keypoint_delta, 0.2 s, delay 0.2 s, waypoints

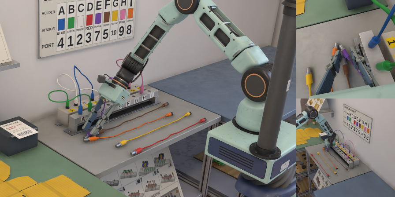R -131 822 1614, -47 78 -42, -73 -8 68, 31. Base. Camera 855, 4 39 92, 100 -9 0

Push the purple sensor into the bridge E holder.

R500507501 B500500500
